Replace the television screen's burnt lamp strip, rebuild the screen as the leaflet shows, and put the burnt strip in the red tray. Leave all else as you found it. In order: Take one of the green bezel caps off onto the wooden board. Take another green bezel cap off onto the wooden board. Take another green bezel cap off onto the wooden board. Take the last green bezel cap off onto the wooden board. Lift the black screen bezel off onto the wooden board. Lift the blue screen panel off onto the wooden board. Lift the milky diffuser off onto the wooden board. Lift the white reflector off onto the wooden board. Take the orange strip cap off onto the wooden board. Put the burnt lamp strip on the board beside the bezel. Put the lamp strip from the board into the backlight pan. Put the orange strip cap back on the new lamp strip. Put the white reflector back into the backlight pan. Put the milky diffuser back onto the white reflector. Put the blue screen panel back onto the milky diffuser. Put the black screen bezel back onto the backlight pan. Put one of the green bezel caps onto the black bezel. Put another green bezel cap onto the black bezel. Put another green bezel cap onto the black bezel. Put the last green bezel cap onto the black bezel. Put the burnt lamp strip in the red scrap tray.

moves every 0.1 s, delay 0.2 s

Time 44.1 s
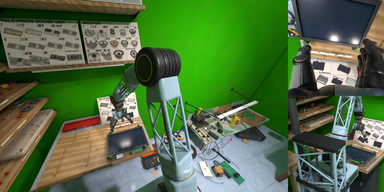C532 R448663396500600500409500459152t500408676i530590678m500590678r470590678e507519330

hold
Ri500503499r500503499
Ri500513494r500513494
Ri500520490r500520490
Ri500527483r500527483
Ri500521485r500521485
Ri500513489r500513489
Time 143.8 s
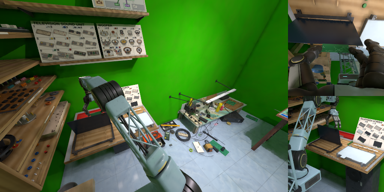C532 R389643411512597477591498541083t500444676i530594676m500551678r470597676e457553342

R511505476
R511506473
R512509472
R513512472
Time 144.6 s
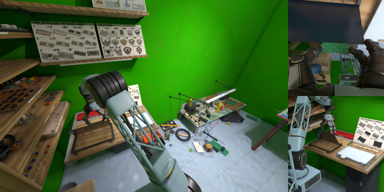C532 R398652389511597479591499541083t500444676i530594676m500550678r470597676e465537327

R512521476514500506500e515476470
R510522477516500507500e513478468
R508526480517500507500e509483468
R508528482518501508500e504488470
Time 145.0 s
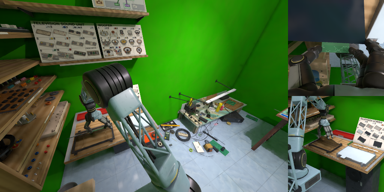C532 R403661381505599491591499541083t500444676i530594676m500551678r470597676e470529319

R507530484518501508500e497493470
R506529485517500507500e491498472
R503525489514500506500e486502474
R502521493512500505500e481506474
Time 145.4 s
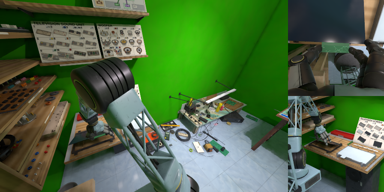C532 R406673374494598516592499540083t500444676i530594676m500550678r470597676e472524306

R502518495510500505500e477509472
R502519494510500504500e472513468
R501520495510500504500e468517464
R501521495510500504500e464523461
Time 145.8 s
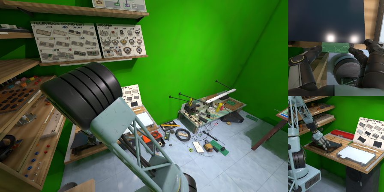C532 R407683370486593533592499540083t500444676i530594676m500551678r470597676e464526296

R501520497509500504500
R501519496507500503500
R500516498504501502500
R500512500
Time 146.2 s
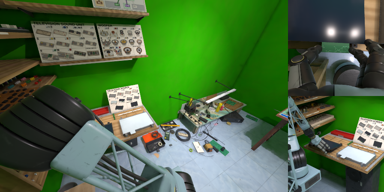C532 R408691368481587546592499540083t500444676i530594676m500551678r470597676e451534281

R501507501501500501500
R501504500
R500502499500500500500
hold
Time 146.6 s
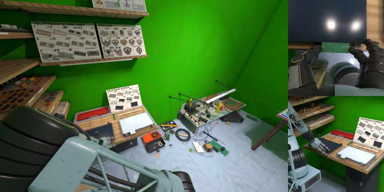C532 R408697368479585549592499540083t500444676i530594676m500550678r470597676e444540276

hold
Rt500520498m500470495
Rt500505500m500493500
Rt500499500m500500501
Rm500501500
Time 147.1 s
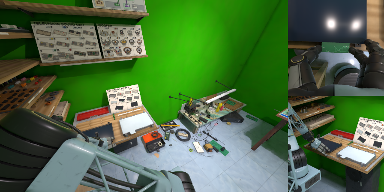C532 R408697368480585549592499539084t500444676i530594676m500551678r470597676e444541276

Rt500499500
hold
Rt500497501i500504498m500502500r500503498
Rt500496501
Rt500497500
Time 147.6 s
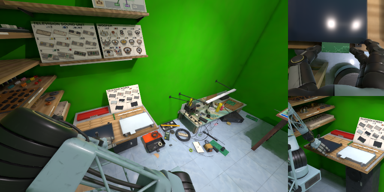C532 R408697368480585549592499539088t500442676i530594676m500553678r470597676e444541276

Rt500497500i500510495m500503500r500509495
Rt500496500i500517490m500506500r500515491
R501499500t500495500i500516491m500506500r500516489
R501497501i500512492r500515489
